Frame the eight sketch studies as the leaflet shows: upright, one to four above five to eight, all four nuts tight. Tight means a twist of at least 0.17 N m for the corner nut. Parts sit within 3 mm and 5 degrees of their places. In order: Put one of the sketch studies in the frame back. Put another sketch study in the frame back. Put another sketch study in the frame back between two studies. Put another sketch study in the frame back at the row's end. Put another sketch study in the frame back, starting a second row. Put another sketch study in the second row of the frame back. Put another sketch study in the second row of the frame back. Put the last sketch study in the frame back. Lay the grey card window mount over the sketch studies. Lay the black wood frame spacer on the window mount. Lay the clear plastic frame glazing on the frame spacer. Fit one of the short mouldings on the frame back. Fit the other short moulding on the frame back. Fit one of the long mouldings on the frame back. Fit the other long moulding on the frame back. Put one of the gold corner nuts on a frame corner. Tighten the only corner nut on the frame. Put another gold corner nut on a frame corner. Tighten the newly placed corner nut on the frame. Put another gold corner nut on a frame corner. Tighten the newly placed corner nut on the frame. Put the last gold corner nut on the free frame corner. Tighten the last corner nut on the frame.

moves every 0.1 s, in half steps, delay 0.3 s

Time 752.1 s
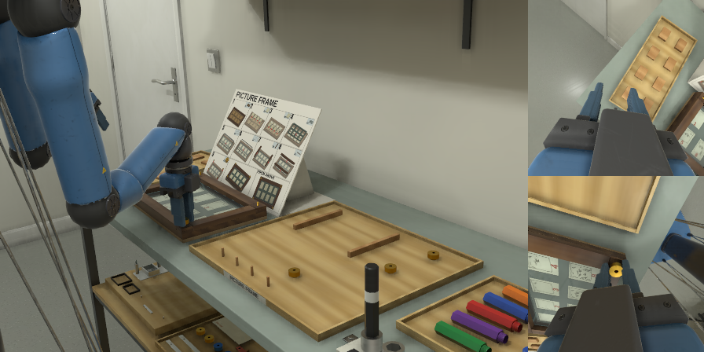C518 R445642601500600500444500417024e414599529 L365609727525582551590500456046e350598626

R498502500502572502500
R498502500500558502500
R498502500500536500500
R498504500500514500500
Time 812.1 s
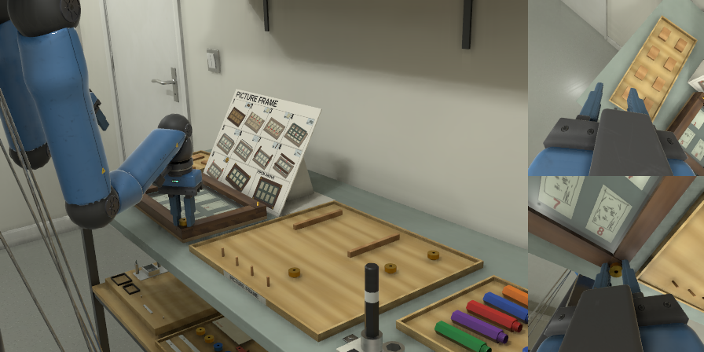C518 R445642601500600502595500470024e414599528 L365609727525582551590500456046e350598626

R500498500500528502500
R500498500500528502500
R500498500500530500500
R500498500500530500500
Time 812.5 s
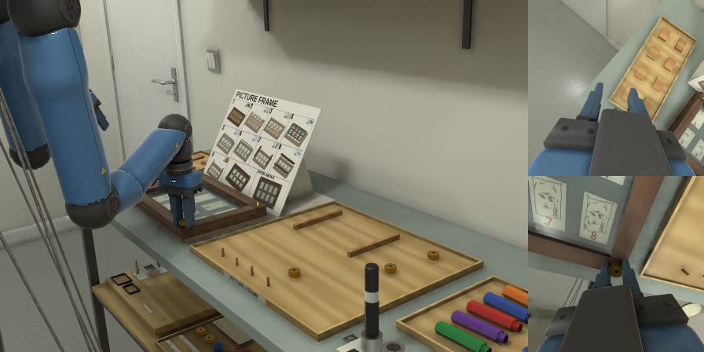C518 R445642601500600502586501449024e414599528 L365609727525582551590500456046e350598626

R500498500500530500500
R500498500500530502500
R500498500500526502500
R500498500500516500500
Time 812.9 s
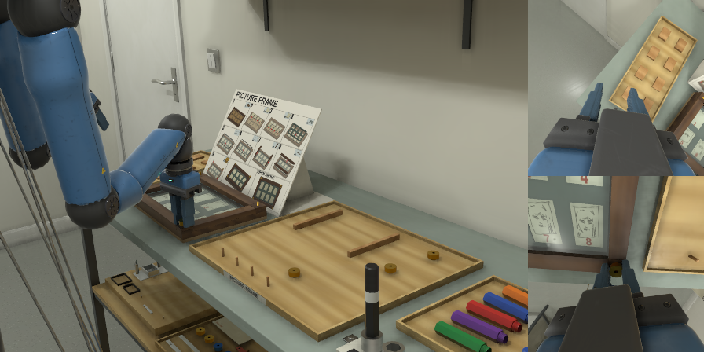C518 R445642601500600501572501431024e414599528 L365609727525582551590500456046e350598626

hold
hold
R500498500500506500500
R500498500500534500500
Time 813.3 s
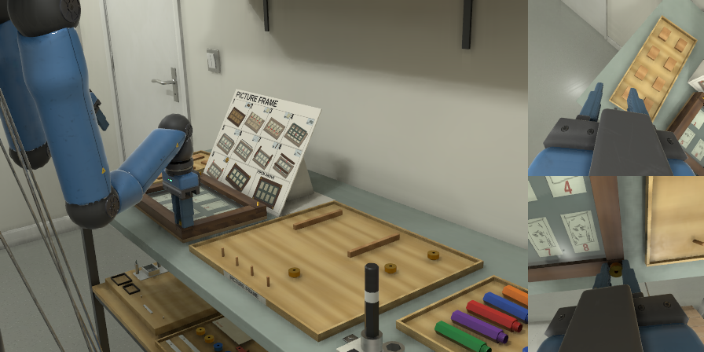C518 R445642601500600501558501419024e414599528 L365609727525582551590500456046e350598626

R500498500500560502500
R500498500500570502500
R500498500500572502500
R500498500500572502500
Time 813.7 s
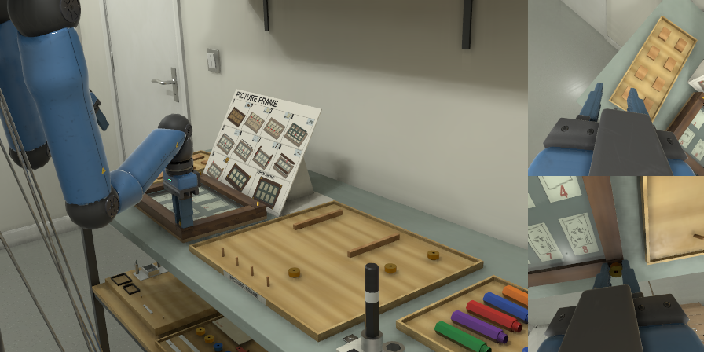C518 R445642601500600501548501412024e414599528 L365609727525582551590500456046e350598626

R500498500500572502500
R500498500500572500500
R500498500500572500500
R500498500500572502500
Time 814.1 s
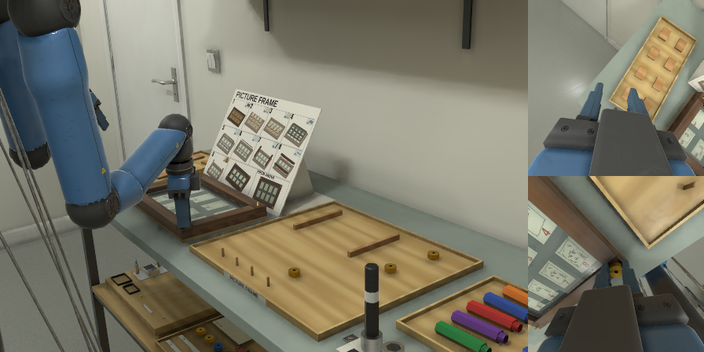C518 R445642601499600501495501400024e414599528 L365609727525582551590500456046e350598626

R500498500500572502500
R500498500500572502500
R500498500500572502500
R500498500500572502500
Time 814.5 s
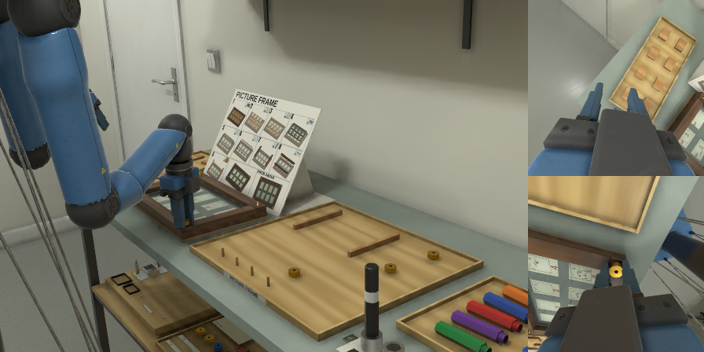C518 R445642601499600501443501418024e414599528 L365609727525582551590500456046e350598626

R500498500498572502500
R500498500498566502500
R500498500500538500500
R500498500500512500500
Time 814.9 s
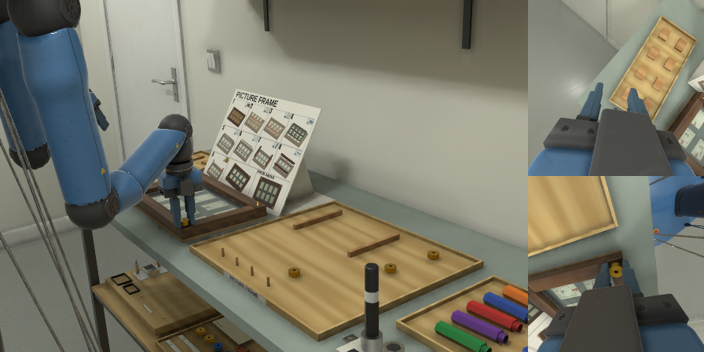C518 R445642601499600502408500461024e414599528 L365609727525582551590500456046e350598626

hold
hold
R500500500500500500515
R500500500500500500514
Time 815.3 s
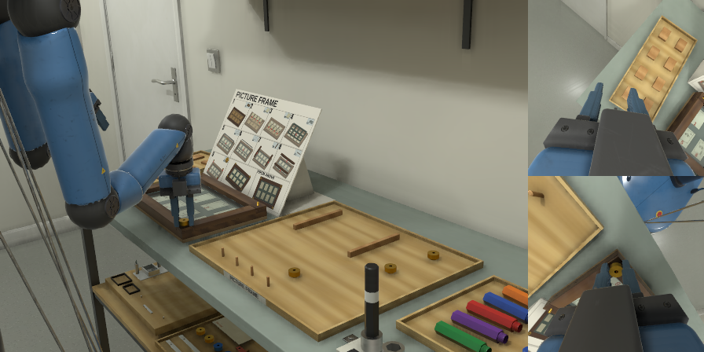C518 R445642601499600502400499491024e414599528 L365609727525582551590500456046e350598626

hold
hold
hold
hold
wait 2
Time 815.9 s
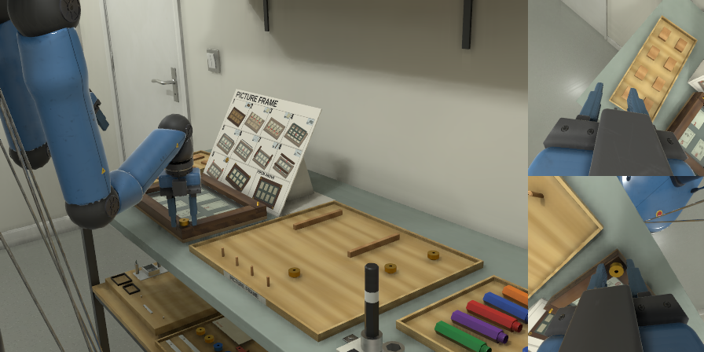C518 R445642601499600502400499491038e414599528 L365609727525582551590500456046e350598626

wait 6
R500498500500494500500
R500498500500472500500
R500500500500450498500
R500500500500442498500
R500500498500440500500
R500500500500440500500
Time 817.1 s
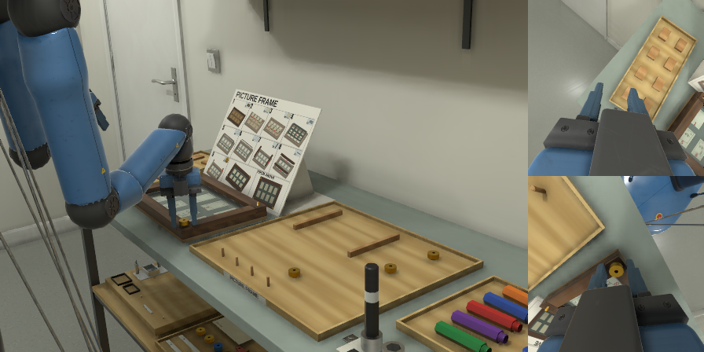C518 R445642601499600502402499481038e414599528 L365609727525582551590500456046e350598626

R500500500500440500500
R500498500502440498500
R500498500502440498500
R498500498500440500500
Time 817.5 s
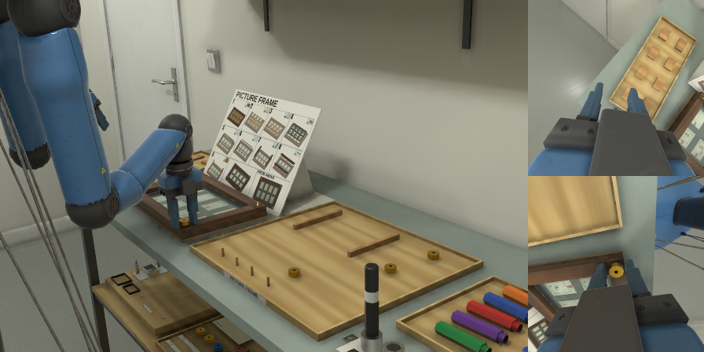C518 R445643601499600501420500440038e414599528 L365609727525582551590500456046e350598626

R500500500500440500500
R500500500500440498500
R500500500500442498500
R500500500500440500500
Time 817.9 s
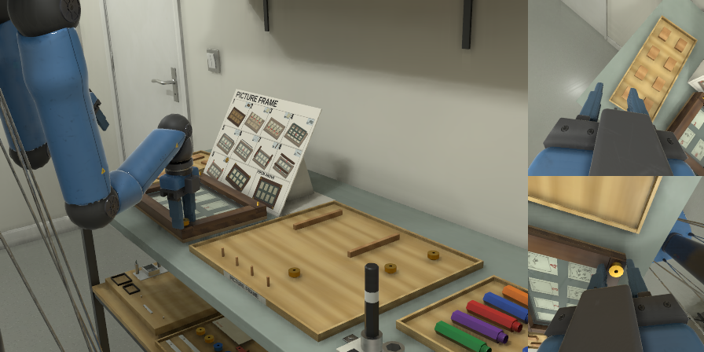C518 R445642601499600502456501410038e414599528 L365609727525582551590500456046e350598626

R500498500500440500500
R500498500500440498500
R500500500500440498500
R500500500500442500500
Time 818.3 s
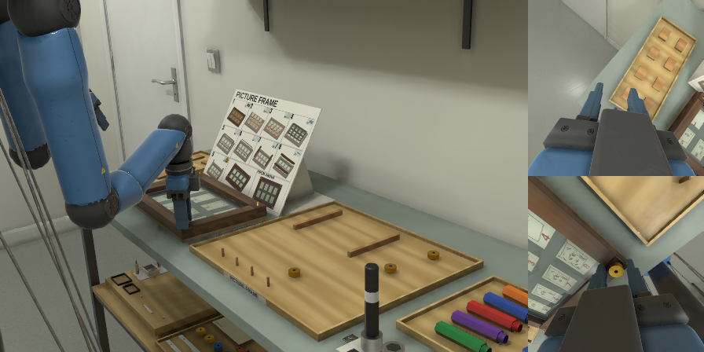C518 R445643601499600501501501400038e414599528 L365609727525582551590500456046e350598626

R500500500500440500500
R500500500502440498500
R500500500502440498500
R500498498500440500500
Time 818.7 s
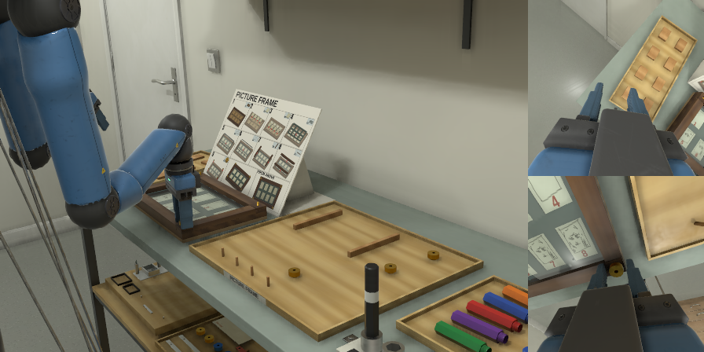C518 R445642601500600501546501411038e414599528 L365609727525582551590500456046e350598626

R500498500500440500500
R500500500500440498500
R500500500500440498500
R500500500500442498500
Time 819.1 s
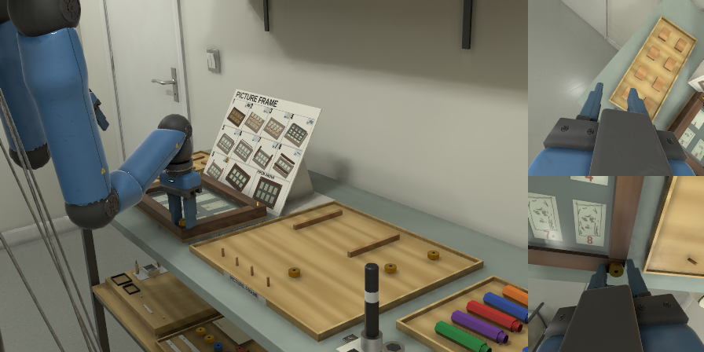C518 R445642601500600502581501441038e414599528 L365609727525582551590500456046e350598626

R500500500500442498500
R500500498500446500500
R500500498500468500500
hold
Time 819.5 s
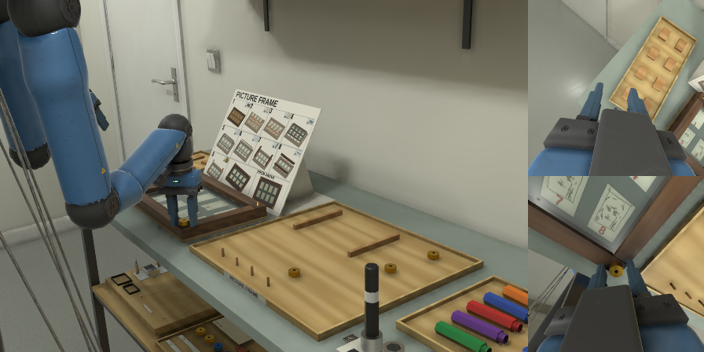C518 R445642601500600502599500483038e414599528 L365609727525582551590500456046e350598626

hold
hold
hold
hold
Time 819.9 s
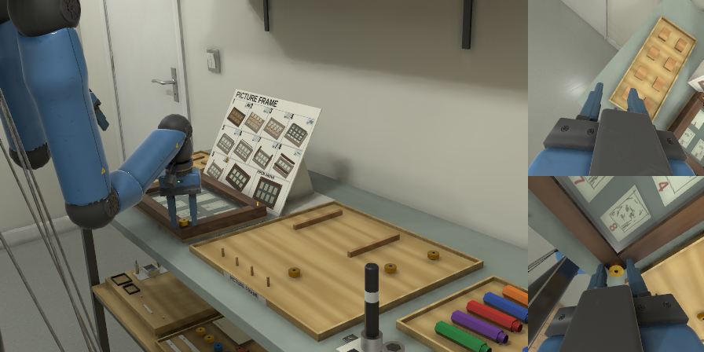C518 R445643601500600502600500509038e414599528 L365609727525582551590500456046e350598626

hold
R500498502500500500493
hold
R500500500
R500500498500500500493
hold
R500500500500500500493
R500500500
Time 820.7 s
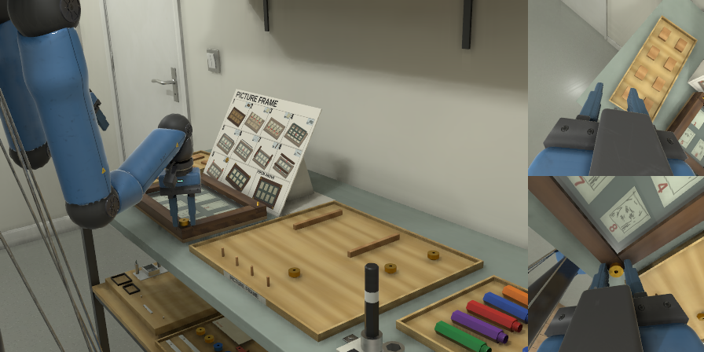C518 R445642601500600502600500509031e414599528 L365609727525582551590500456046e350598626

R500500500500500500493
R500500500500500500504
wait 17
R500500500500508500500
R500500500500536500500
R500500500500564502500
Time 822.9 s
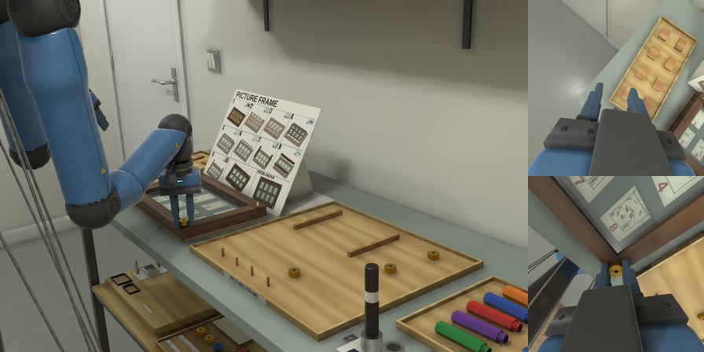C518 R445642601500600502600500509024e414599528 L365609727525582551590500456046e350598626

R500500500500576502500
R500500500500578502500
R500500500500576502500
R500500500500576502500
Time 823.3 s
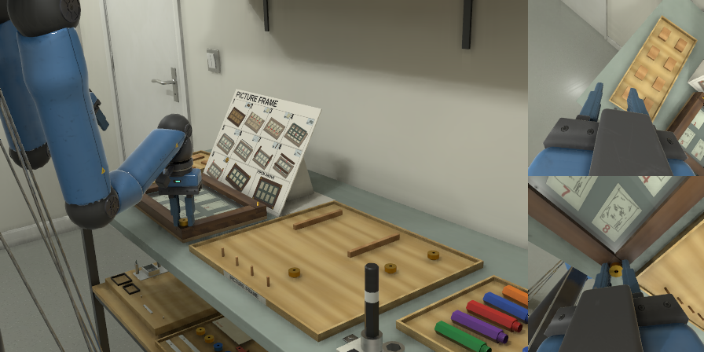C518 R445642601500600502598500482024e414599528 L365609727525582551590500456046e350598626

R500500500500578502500
R500500500500578502500
R500500500500578502500
R500500500500576502500
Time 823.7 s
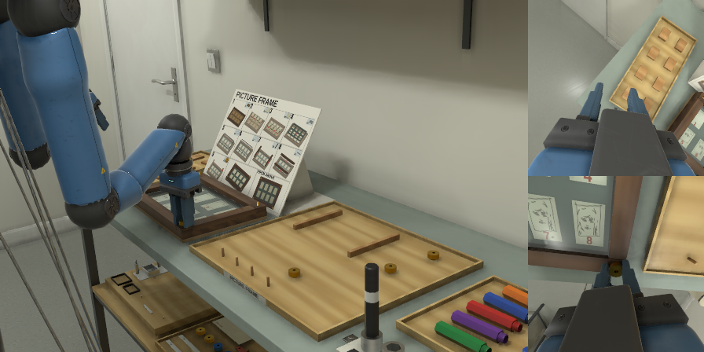C518 R445642601501600501572501430024e414599528 L365609727525582551590500456046e350598626

R500500500500576502500
R500500500500578502500
R500500500500578502500
R500500500502576502500
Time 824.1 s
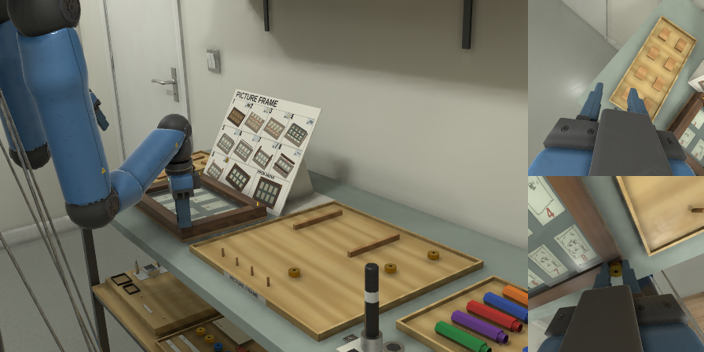C518 R445642601500600501520501402024e414599528 L365609727525582551590500456046e350598626

R500500500500576502500
R500500500500578502500
R500500500500578502500
R500500500500578502500
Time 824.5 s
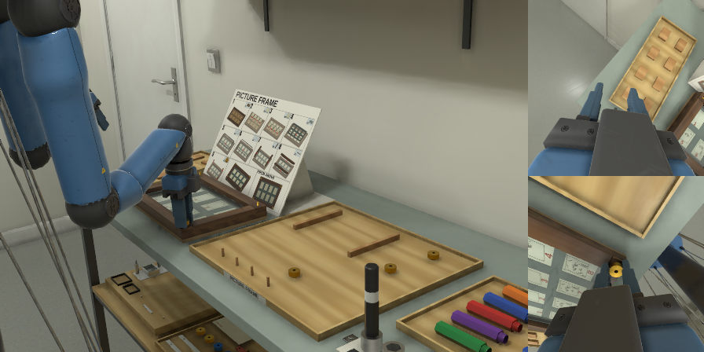C518 R445642601500600501461501408024e414599528 L365609727525582551590500456046e350598626

R500500500500578502500
R500500500500578502500
R500500500498570502500
R500500500498540500500
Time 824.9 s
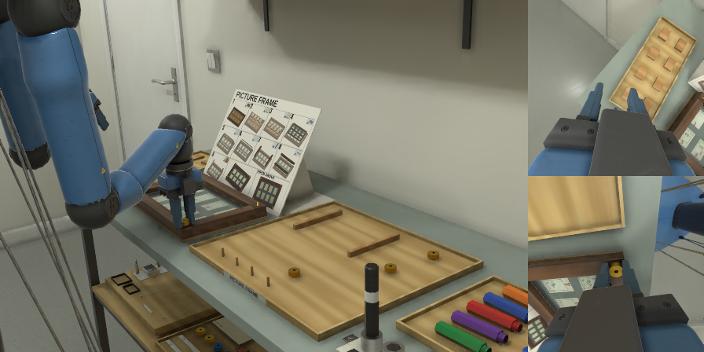C518 R445643601499600502416500446024e414599528 L365609727525582551590500456046e350598626

R500500500500512500500
hold
hold
R500500500500500500515
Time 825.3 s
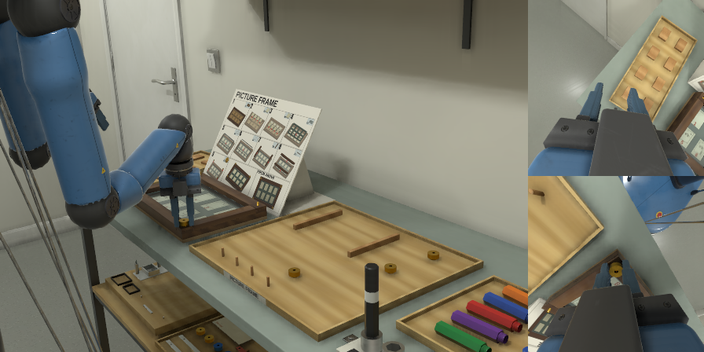C518 R445643601499600501400499490024e414599528 L365609727525582551590500456046e350598626

R500500500500500500514
hold
hold
hold
hold
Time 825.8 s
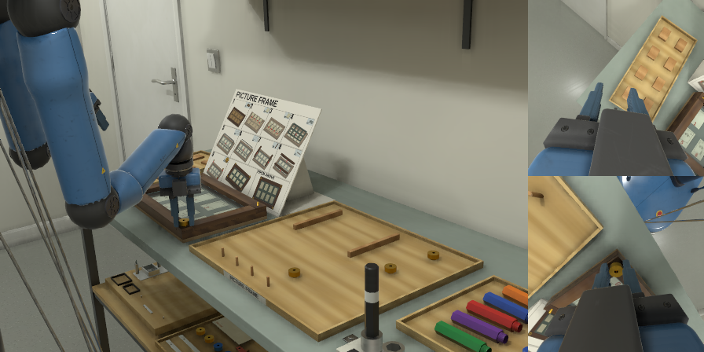C518 R445643601499600502400499491033e414599528 L365609727525582551590500456046e350598626

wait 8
R500498500500494500500
R500498500500472500500
R500500500500450500500
R500500498500442498500
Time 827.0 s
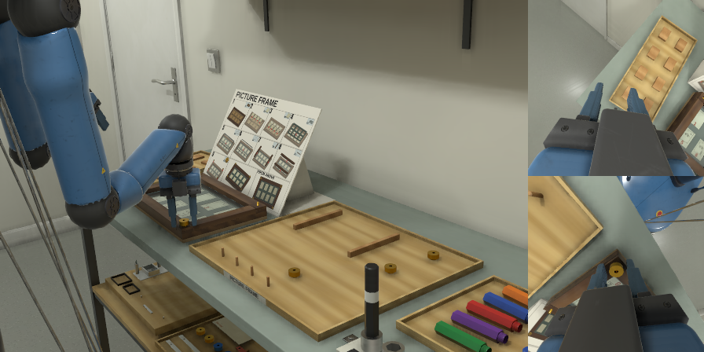C518 R445643601499600501400499490038e414599528 L365609727525582551590500456046e350598626

R500500498500440498500
R500500500500440500500
R500500500502440500500
R500500500502440498500
